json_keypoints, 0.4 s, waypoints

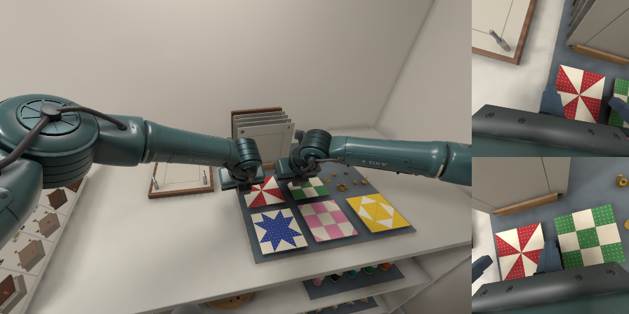R 533 -255 46, 42 4 -91, -1 -100 -5, 0. L 533 -114 46, 42 -5 -91, -1 -100 5, 0. Base. Head -12 38. Camera 114 -17 496, 77 -16 -61, -20 -98 0
{"right": {"points": [482.7, -260.2, 154.8, 533.3, -245.2, 46.6, 533.1, -265.2, 45.5]}, "left": {"points": [482.2, -107.8, 154.3, 532.8, -124.0, 46.3, 532.9, -104.0, 45.2]}, "base": [0.0, 0.0, 0.000], "head": [-0.201, 0.660]}

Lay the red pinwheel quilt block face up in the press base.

{"right": {"points": [485.1, -260.5, 146.2, 535.8, -245.3, 38.0, 535.6, -265.8, 37.0]}, "left": {"points": [484.3, -108.3, 146.3, 535.0, -124.5, 38.3, 535.2, -104.5, 37.2]}, "base": [0.1, 0.2, 0.000], "head": [-0.200, 0.659]}
